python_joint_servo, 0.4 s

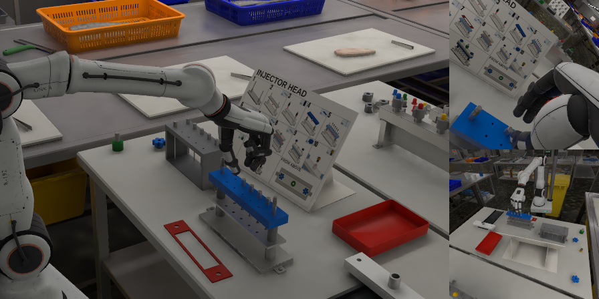R joints 18 -9 111 -3 42 -24, 591 -136 1048, 9 -4 -100, 98 -18 9, 22, tips 21 43 177, 33 86 178, 9 87 178, -14 57 94, -30 55 85. Torso joints 401. Base. Camera -425 -1088 1811, 62 63 -46, 72 -69 4
arm.servo_j([0.320, -0.152, 1.941, -0.051, 0.725, -0.416])
arm.gripper.move(0.022)
arm.move_thumb(0.021, 0.043, 0.177)
arm.move_index(0.033, 0.086, 0.178)
arm.move_middle(0.009, 0.087, 0.178)
arm.move_ring(-0.014, 0.057, 0.094)
arm.move_little(-0.030, 0.055, 0.085)
torso.move(0.401)
base.move(0.000, 0.000, 0.000)

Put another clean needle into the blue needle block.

arm.servo_j([0.320, -0.152, 1.923, -0.062, 0.749, -0.417])
arm.gripper.move(0.019)
arm.move_thumb(0.022, 0.045, 0.176)
arm.move_middle(0.009, 0.088, 0.178)
arm.move_little(-0.030, 0.056, 0.085)
